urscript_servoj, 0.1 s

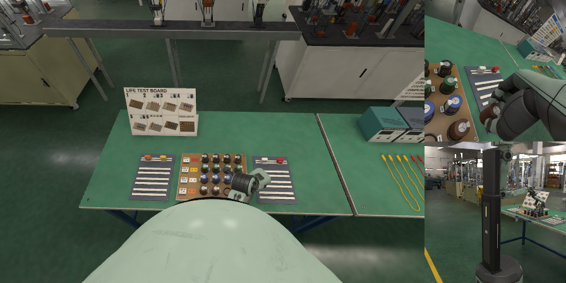R joints 21 -12 117 -19 -73 32, 440 -191 137, -1 0 -100, 61 -80 -1, 26, tips 20 34 148, 31 78 150, 8 78 149, -14 52 68. Torso joints 809. Base. Head 0 55. Camera 102 0 979, 57 0 -82, 0 -100 0
servoj([0.3710, -0.2100, 2.0365, -0.3347, -1.2790, 0.5537])
rq_move(198)
set_thumb([0.020, 0.034, 0.148])
set_index([0.031, 0.078, 0.150])
set_middle([0.008, 0.078, 0.149])
set_ring([-0.014, 0.052, 0.068])
set_torso([0.809])
set_base([0.000, 0.000, 0.0000])
set_head([-0.0002, 0.9599])

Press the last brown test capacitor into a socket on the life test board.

servoj([0.4122, -0.2346, 2.0575, -0.2259, -1.2172, 0.3722])
rq_move(231)
set_thumb([0.023, 0.062, 0.138])
set_index([0.028, 0.062, 0.145])
set_middle([0.008, 0.064, 0.143])
set_base([0.000, 0.000, 0.0005])
